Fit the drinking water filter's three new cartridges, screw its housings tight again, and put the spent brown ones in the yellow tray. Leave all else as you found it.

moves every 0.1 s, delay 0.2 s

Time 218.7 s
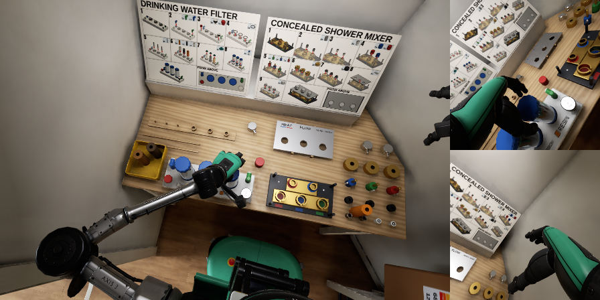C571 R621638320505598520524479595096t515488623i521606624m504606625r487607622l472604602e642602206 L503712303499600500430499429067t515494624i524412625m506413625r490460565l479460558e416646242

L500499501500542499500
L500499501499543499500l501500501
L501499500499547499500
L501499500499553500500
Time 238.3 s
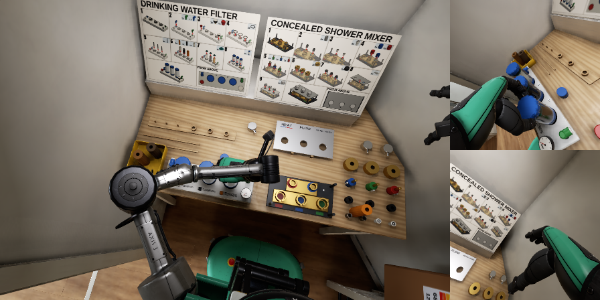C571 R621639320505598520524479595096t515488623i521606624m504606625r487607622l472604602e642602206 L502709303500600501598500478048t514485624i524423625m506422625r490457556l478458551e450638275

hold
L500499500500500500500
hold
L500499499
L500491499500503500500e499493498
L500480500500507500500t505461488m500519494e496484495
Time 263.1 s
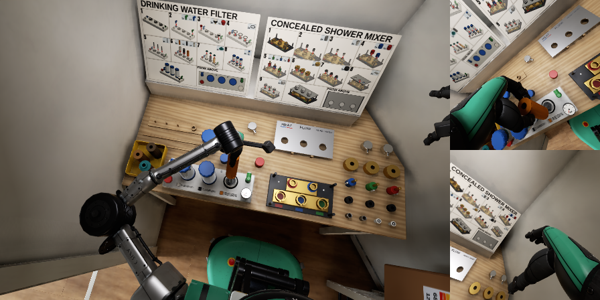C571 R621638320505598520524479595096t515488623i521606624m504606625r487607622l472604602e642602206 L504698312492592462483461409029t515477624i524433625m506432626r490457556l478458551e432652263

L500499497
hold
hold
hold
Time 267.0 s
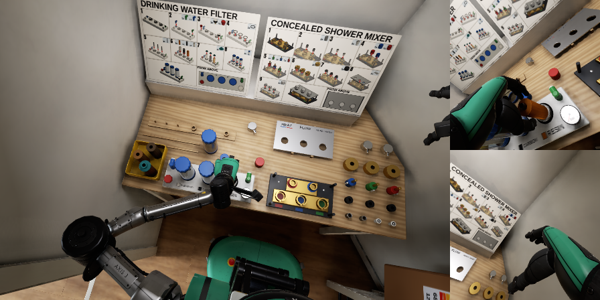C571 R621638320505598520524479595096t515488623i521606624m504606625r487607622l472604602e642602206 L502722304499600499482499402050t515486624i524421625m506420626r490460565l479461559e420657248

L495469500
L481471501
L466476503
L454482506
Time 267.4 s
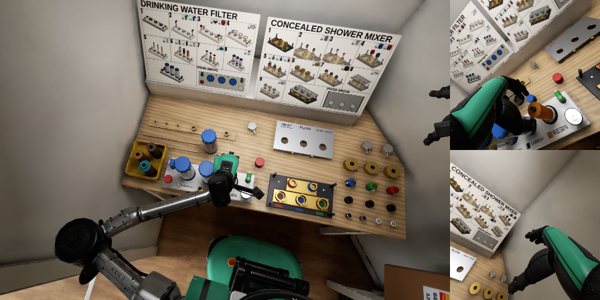C571 R621639320505598520524479595096t515488623i521606624m504606625r487607622l472604602e642602206 L501710304499600499482499402050t515486624i524421625m506420626r490460566l478461560e417652245

L448487507
L445491507
L445494507501500499500
L446497508
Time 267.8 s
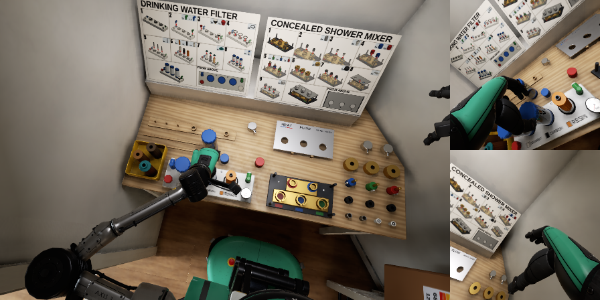C571 R621638320505598520524479595096t515488623i521606624m504606625r487607622l472604602e642602206 L481703306499600499482499402050t515486624i524421625m506420626r490460566l478461560e410645226

L446498509
L446500508e498495475
L446503507e499498480
L447507507e499499484
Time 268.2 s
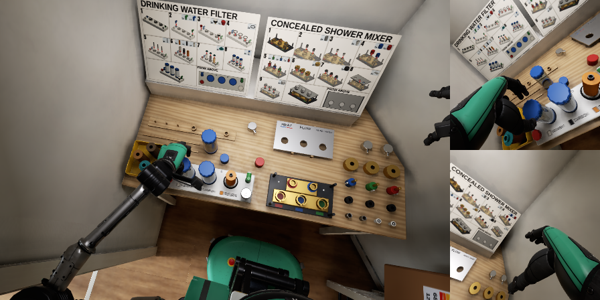C571 R621638320505598520524479595096t515488623i521606624m504606625r487607622l472604602e642602206 L457701310500600500482500402050t515486624i524421625m506420626r490460566l478461560e409641213

L448512507
L453520506
L460527505501500500500
L472529504
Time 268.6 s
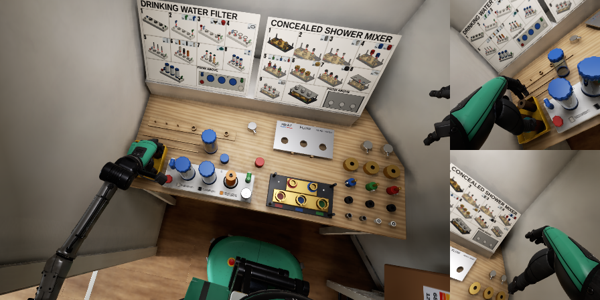C571 R621638320505598520524479595096t515488623i521606624m504606625r487607622l472604602e642602206 L435705312500600500482500402050t515486624i524421625m506420626r490460566l478461560e409641209

L484529502
L493523500
L497515500
L499508499
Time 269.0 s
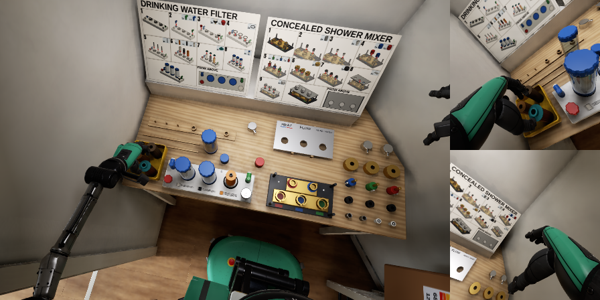C571 R621638320505598520524479595096t515488623i521606624m504606625r487607622l472604602e642602206 L424718314501600500481500402050t515486624i524421625m506420626r490460566l478461560e409642212

hold
hold
L500499500
L500500500t500497500i500503500m500503500
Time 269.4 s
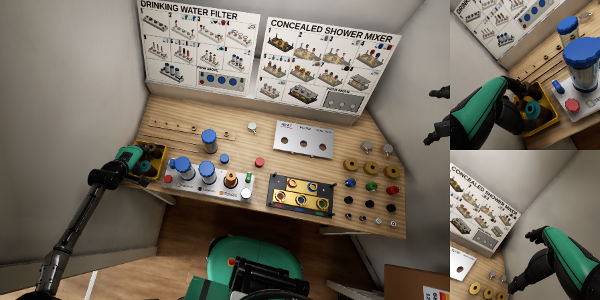C571 R621638320505598520524479595096t515488623i521606624m504606625r487607622l472604602e642602206 L424721313500600501482501402050t515486624i524421625m506420626r490460566l478461560e409642212

L499504500t500495500i500505500m500506500
L499509499t500495500i500505500
L500508499t500496500i500505500m500506500
L500504499t500496500i500505500
Lt500496500
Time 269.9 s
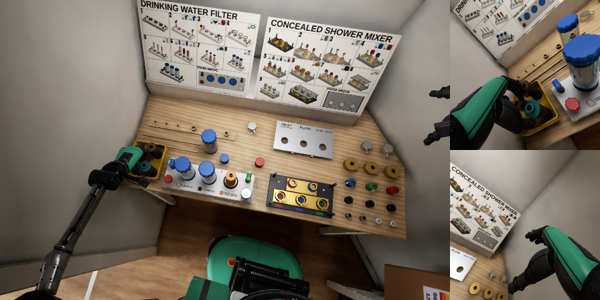C571 R621638320505598520524479595096t515488623i521606624m504606625r487607622l472604602e642602206 L423723313500600501482501402041t515481624i524426625m506426626r490460566l478461560e409642213

Li500501500m500502499l501500499
Lt500492498i499503499m500505498r500500498l501500498
Lt500499500i499500500m500501500r500501500l501500500
L500500500t500499500i500502500m500501500r500500501l500500501
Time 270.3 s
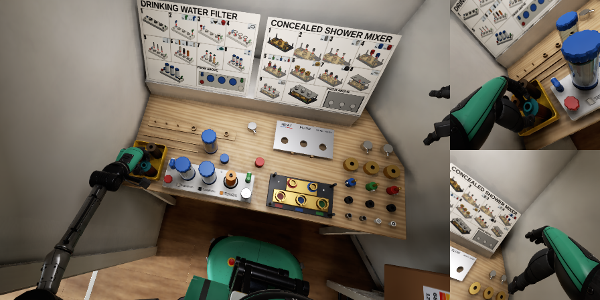C571 R621638320505598520524479595096t515488623i521606624m504606625r487607622l472604602e642602206 L423724313500600501482501402030t515476624i524430625m506431625r490460566l479461559e409642213

Lt500496501i501507501m500503501r500500501l500500501
Lt500492500i501509500
Lt500496500i500505500m500504500
Lt500501500i499501500m500505500
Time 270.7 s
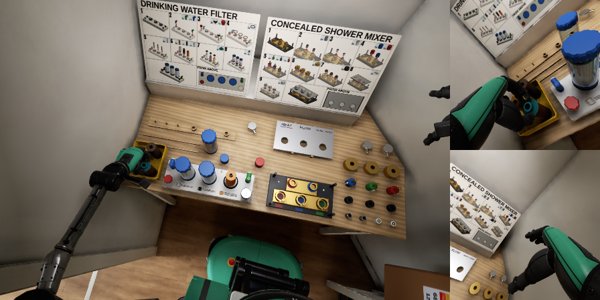C571 R621638320505598520524479595096t515488623i521606624m504606625r487607622l472604602e642602206 L423724313500600501482501402023t515472624i524435626m506433625r490460566l479461560e409642213

Lt500499500i499502500m500501500
Lt500495499i500503499m500501499r500500498l500500498
Li500504499r500500497
L500498500r500500497l500500497
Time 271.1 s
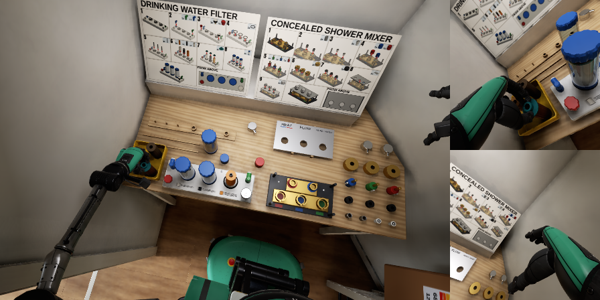C571 R621638320505598520524479595096t515488623i521606624m504606625r487607622l472604602e642602206 L423724313500600501482501402018t515471624i523438626m506437625r490460566l479461560e409642213

L501489499t501496499m500501500r500500497
L502478499r500499498l500499498
L508467499499499500500r500499498e500499490
L516459499497500500500e500500493
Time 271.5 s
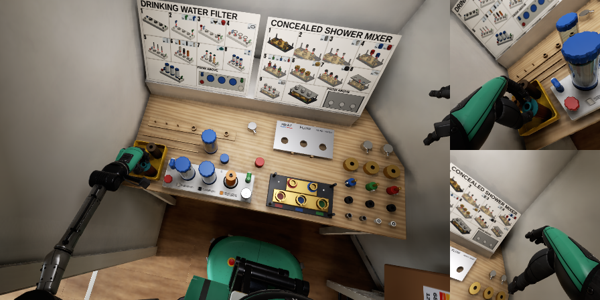C571 R621638320505598520524479595096t515488623i521606624m504606625r487607622l472604602e642602206 L424721313500600501481501402017t515469624i524438626m506437625r490460562l479461556e409642211

L529461498496500501500t501495499i499504499m500502499l500500499e500499498
L540468497495500501500i499505499r500499498
L547477497494500501500t501494499l500499498
L550483497493500501500t501493498r500499498
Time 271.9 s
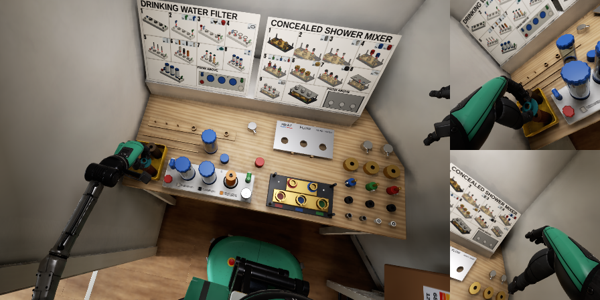C571 R621638320505598520524479595096t515488623i521606624m504606625r487607622l472604602e642602206 L433705312500600497482497402016t515469624i524438626m506437625r490459561l478460555e409641210

L552488498493500501500t501492498i499505498m500502499r499499498l501499498
L552492498493500501500t501492498i499506498m500503499r499499498l500499498
L552494497493500501500r500499498
L552496496493500501500
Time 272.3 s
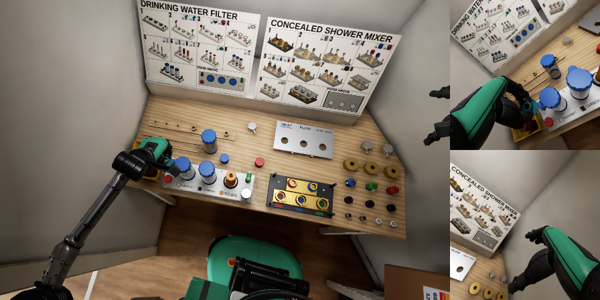C571 R621638320505598520524479595096t515488623i521606624m504606625r487607622l472604602e642602206 L454698311498599487483487402015t515469624i524439625m506438624r490458558l479459553e410643221

L552498496494501501500
L552500497494501501500
L552503497493500501500
L551507497493500501500e524510544
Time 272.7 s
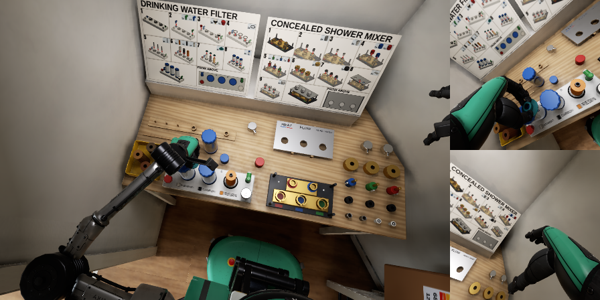C571 R621638320505598520524479595096t515488623i521606624m504606625r487607622l472604602e641602206 L477697309496597478482478404015t515469624i524439625m506438624r490457557l478458552e415648239

L547514497495500501500e525510538
L540520497496500501500e524511531
L526524497497500501500
L513524499498500500500
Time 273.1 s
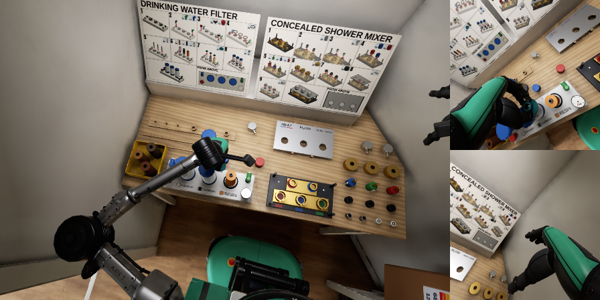C571 R621638320505598520524479595096t515488623i521606624m504606625r487607622l472604602e641602206 L499703308494595468483468407015t515469624i524439625m506438624r490457557l478458552e425653256

L504519500
L501513500
L500506500
hold
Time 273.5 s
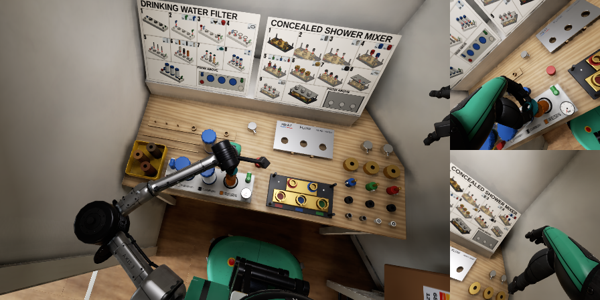C571 R621639320505598520524479595096t515488623i521606624m504606625r487607622l472604602e642602206 L503711307494594466483466408015t515469624i524439625m506438624r490457557l478458552e428656258

hold
hold
L499501498500499499500
L499503496499499497500
L499503496
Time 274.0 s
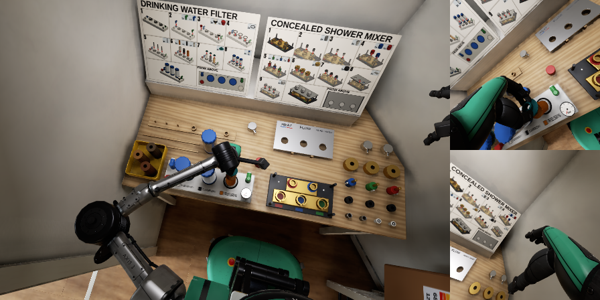C571 R621638320505598520524479595096t515488623i521606624m504606625r487607622l472604602e642602206 L503712307495594467483466407015t515469624i524439625m506438624r490457557l478458552e427656258

L499503497
L500502498
L500502498
L500502498
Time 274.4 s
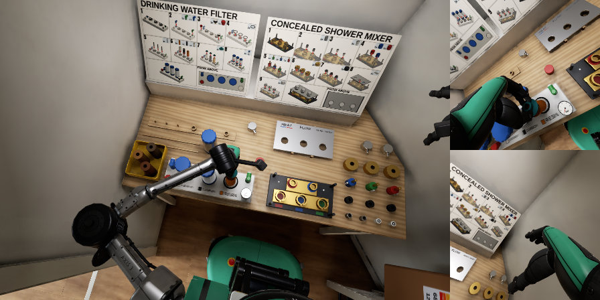C571 R621638320505598520524479595096t515488623i521606624m504606625r487607622l472604602e642602206 L503713306497594466483466408015t515469624i524439625m506438624r490457557l478458552e426656257

L500502498
L499501498501500500500
L499501498503500499500
L499501497508500498500
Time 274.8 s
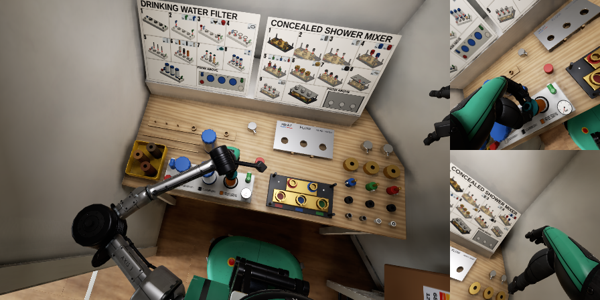C571 R621638320505598520524479595096t515488623i521606624m504606625r487607622l472604602e642602206 L503714305497594466483466408015t515469624i524439625m506438624r490457557l478458552e426657256

L500501496512500498500
L500500500500500500500
hold
Lt502491498m500502500r499500499l500500499
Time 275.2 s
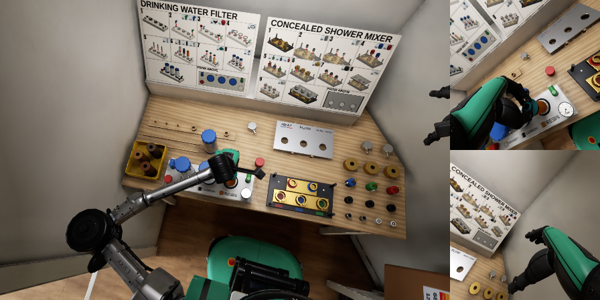C571 R621638320505598520524479595096t515488623i521606624m504606625r487607622l472604602e642602206 L503714304499597476482477404015t515469624i524439625m506438624r490457557l478458552e424656254

hold
hold
hold
hold
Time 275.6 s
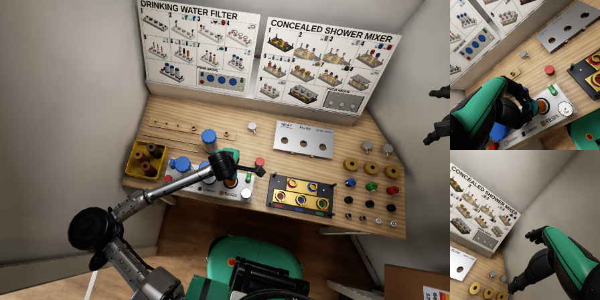C571 R621639320505598520524479595096t515488623i521606624m504606625r487607622l472604602e642602206 L503714305498596471483471406015t515469624i524439625m506438625r489457556l478458551e424656254

L499499498506500499500
L498498495515500497500
L498499493518500496500
L499500493516500497500
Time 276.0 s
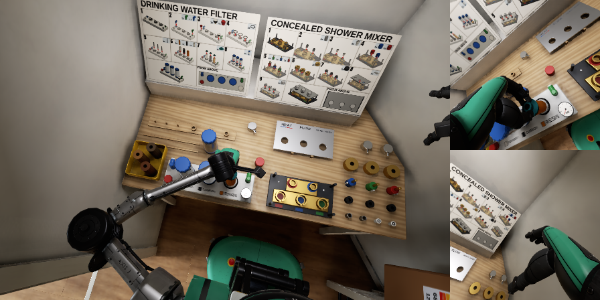C571 R621639320505598520524479595096t515488623i521606624m504606625r487607622l472604602e642602206 L502714304499597477482478404015t516469624i524439625m506438625r489457556l478458551e422656251

L499502496511500498500
L500504498506500499500
L500505500503500499500
hold
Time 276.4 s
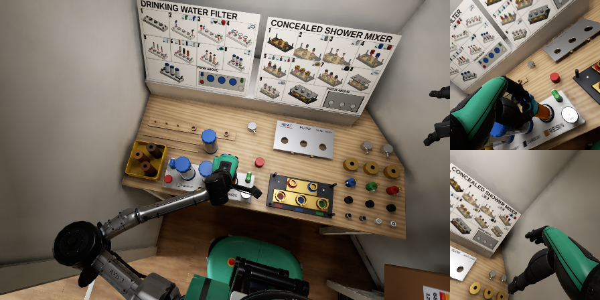C571 R621638320505598520524479595096t515488623i521606624m504606625r487607622l472604602e642602206 L502715303503600499482499402015t516469624i524439625m506438625r489457556l478458551e418655245

L500500500
L500499499
hold
Lt500495499i499503499
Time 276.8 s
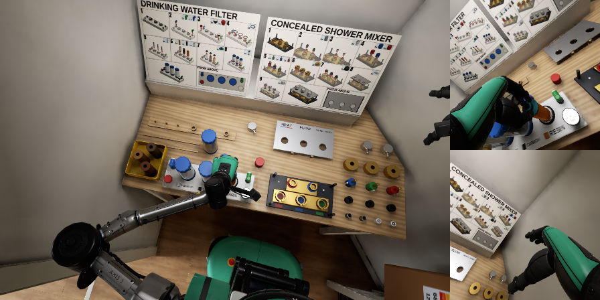C571 R621638320505598520524479595096t515488623i521606624m504606625r487607622l472604602e642602206 L502715303504600500482500402015t516469624i524439625m506438625r489457556l478458551e418655245

Lt500499500i500501500m500501500
Lt500501500i500499500m500499500
Lt500501500i500498500m500498500
Lt500502500i500498500m500497500
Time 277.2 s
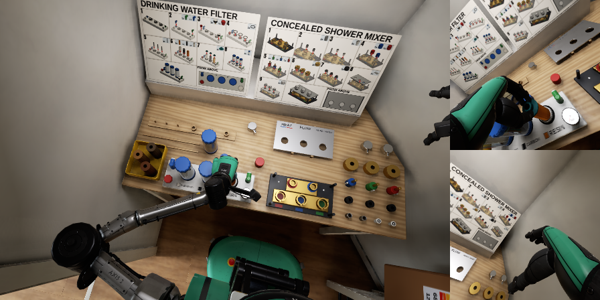C571 R621638320505598520524479595096t515488623i521606624m504606625r487607622l472604602e642602206 L502715303504600500482500402017t516470625i524438626m506438625r489457556l478458551e418655245

Lt500503500i500497500m500497500
Lt500506500i500493500m500494500r500501502l500501501
Lr500502506l501502505
Lr500501505l501501503
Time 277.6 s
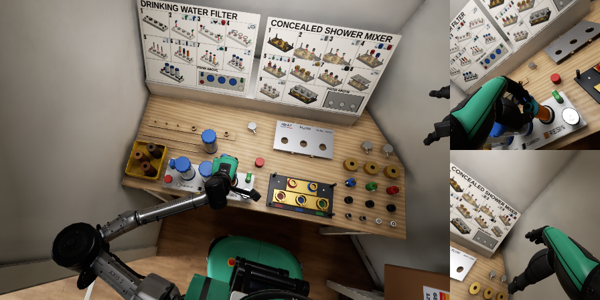C571 R621638320505598520524479595096t515488623i521606624m504606625r487607622l472604602e642602206 L502715303504600500482500402023t515473625i524435626m506435625r489457556l478458551e418655245

Ll501501505
Lm500499500r500500502l501501504
hold
L500497500r500500502l501501502
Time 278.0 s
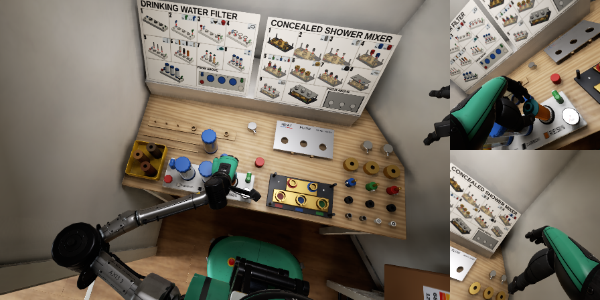C571 R621638320505598520524479595096t515488623i521606624m504606625r487607622l472604602e642602206 L502715303504600500482500402032t515477625i524430626m506430625r490459561l478460556e418655245

L501491500r500500502l500500502
L501486500500500501500r500500502
L501486500501500503500
L501490500501500503500r500501501
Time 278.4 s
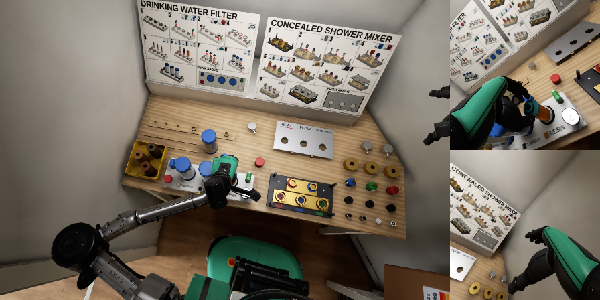C571 R621638320505598520524479595096t515488623i521606624m504606625r487607622l472604602e642602206 L502713303504600500482500402032t515477625i524430626m506430625r490459564l478461559e418654245

L500494500
L500498500r500501501
hold
hold
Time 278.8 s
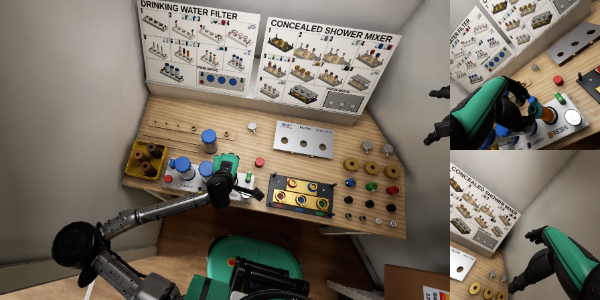C571 R621638320505598520524479595096t515488623i521606624m504606625r487607622l472604602e642602206 L502709303501600501482501402032t515477625i524430626m506430625r490460565l478461560e418654246

L496501508500496500500t500504500i500495500m500496500
L490502518500491500500t500510500i500490500m500490500
L485502528500485500500t500515500i500485500m500485500
L481503536500480500500t500513500i500488500m500488500
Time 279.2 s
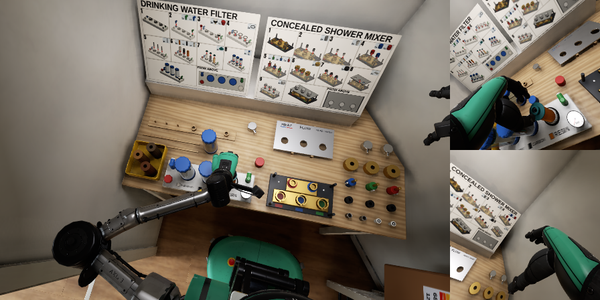C571 R621638320505598520524479595096t515488623i521606624m504606625r487607622l472604602e642602206 L500710307501600500488501401041t515481625i524425626m506425625r490460566l478461560e419655247

L478504540500478500500m500493500
L476504541501478501500
L477503538501478501500e513504516
L479503535501480500500e514503516
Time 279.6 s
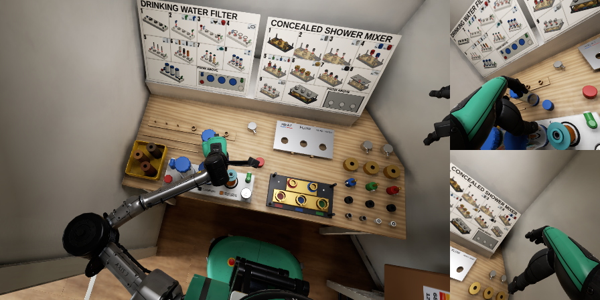C571 R621638320505598520524479595096t515488623i521606624m504606625r487607622l472604602e642602206 L491711323500600500519500402065t515493625i524413626m506413625r490460566l478461560e423657253

L483503530500483500500e512503514
L486503524500487501500
L490502518501491501500
L494500512501493500500
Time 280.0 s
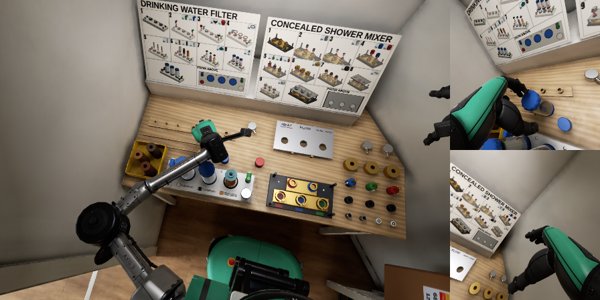C571 R621639320505598520524479595096t515488623i521606624m504606625r487607622l472604602e642602206 L483713336500600500543500410066t515494625i524413626m506413625r490460566l478461560e428659259

L497500505
hold
L500500500
hold
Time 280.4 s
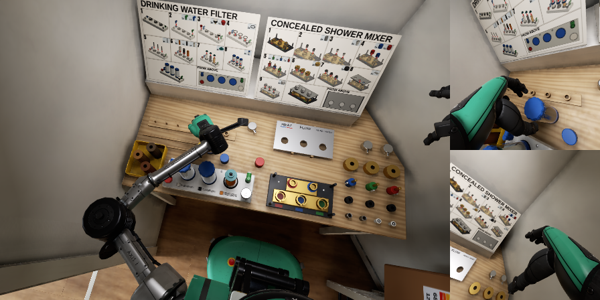C571 R621638320505598520524479595096t515488623i521606624m504606625r487607622l472604602e642602206 L482713339500600501549501413066t515494625i524413626m506413625r490460566l478461560e430659260

L500501500
L501507500
L502513501
L502514501
L500512501
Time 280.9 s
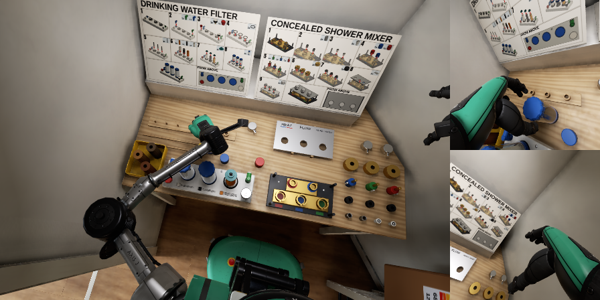C571 R621638320505598520524479595096t515488623i521606624m504606625r487607622l472604602e642602206 L482716339500600501549500413066t515494625i524413626m506413625r490460566l478461560e430660261

L499508500
L500504499
L500501499
L500500500
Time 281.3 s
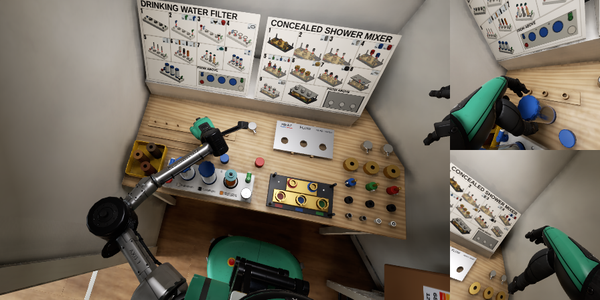C571 R621638320505598520524479595096t515488623i521606624m504606625r487607622l472604602e642602206 L482720340500600501549500413066t515494625i524413626m506413625r490460566l478461560e431661261

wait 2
Lt500498500i500502500m500503500
Lt500493500i500507500m500508500
Lt500489500i500511500m500512500
Lt500490500i500511500m500512500
Lt499500500i500505500m501500500
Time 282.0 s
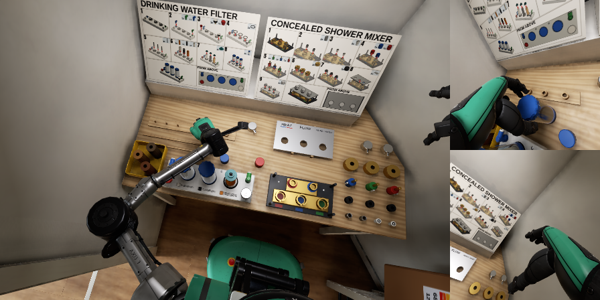C571 R621638320505598520524479595096t515488623i521606624m504606625r487607622l472604602e642602206 L482720340500600501549501413057t515490625i524418626m506418625r490460566l478461560e431662261

Lt500493499i499503499m500503499
Lt502475495i498510497m499511496r500499498l501500498
Lt504459489i498518496m499519494r500500497
L500498500t504457486i498521495m499521493l501500497
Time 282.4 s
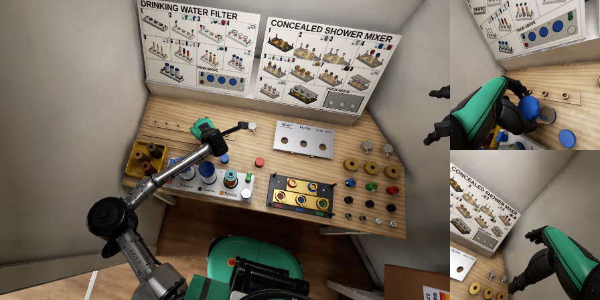C571 R621638320505598520524479595096t515488623i521606624m504606625r487607622l472604602e642602206 L482720340500600501549501413049t515487625i524423625m506422625r490460565l478461559e431662261

L500488500t504456485i498524494m500523492r500500497
L500476500m500524492r500500497l501500497
L500463499r500500497
L500453498r500499497l500500498
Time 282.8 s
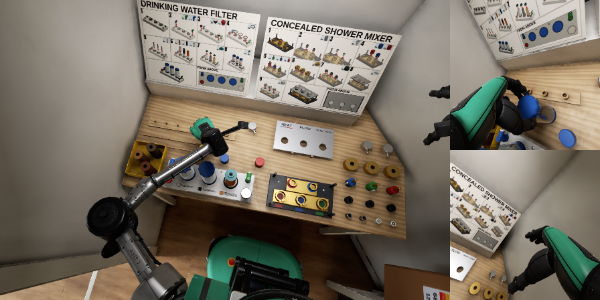C571 R621638320505598520524479595096t515488623i521606624m504606625r487607622l472604602e642602206 L482717340500600501549501413047t516485624i524423625m506422625r490460562l479461557e430660261

L503449493500499501500r500499497l500500498e499484502
L507450487500497501500t503458486i497523495m499523493l500499498
L511452481500496500500t503459487i498522495m499522493r500499498l500499498
L514455476499496500500
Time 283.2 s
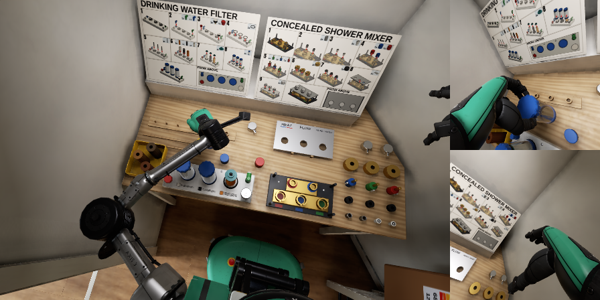C571 R621638320505598520524479595096t515488623i521606624m504606625r487607622l472604602e642602206 L483695337499600501550501414047t516485625i524423625m506422625r490459558l479460553e430654261

L517459469499495500500t503461488i498521496m500521494r500499499l500499499
L519465464499494500500t503462489r500499499l500499499
L519473463499493500500t503463489i497520496m499520494e509491509
L520479464499493500500t502464490m499520494r500499499l500499499e507477507
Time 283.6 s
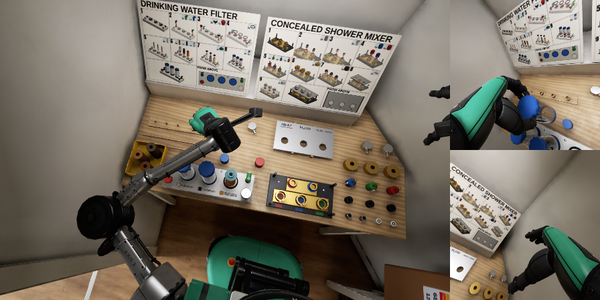C571 R621638320505598520524479595096t515488623i521606624m504606625r487607622l472604602e642602206 L489679326500600501556501417047t515485625i525423626m506422625r490458557l478459552e432651263

L520486464499494500500t502465490i498519495m499519494e506462504
Re500499500 L520493464499494500500t502466491i498519496e508458502
L517505469499494500500i498518496e508467501
L511517480499495500500t502465490i498518496e506481501
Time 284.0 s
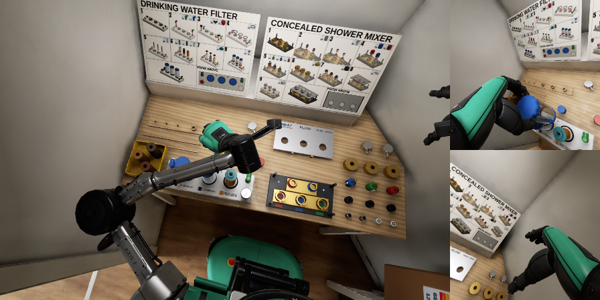C571 R621638320505598520524479595096t515488623i521606624m504606625r487607622l472604602e641602206 L499671309500600501564501423047t515486625i524424625m506423625r490457556l478458551e435638265

L506523490e505490501
L503522496t503463490i498519496m500519494e503493500
L501516499500500500500t503461488i498520495m500520493e503494500
L500513499t503460487i498521495m500521493e502497500
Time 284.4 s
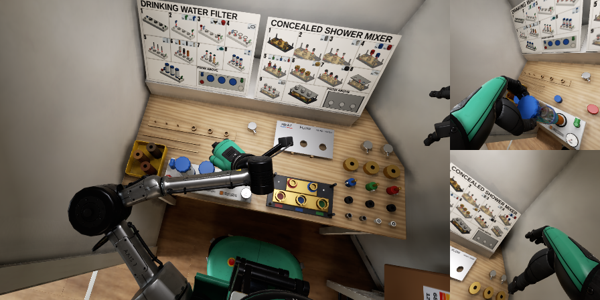C571 R621638320505598520524479595096t515488623i521606624m504606625r487607622l472604602e641601206 L502678303500600501568501426047t515486624i524424625m505423625r490457556l478458551e437632265

L501507499e501498500
Le500500500
L500500500
hold
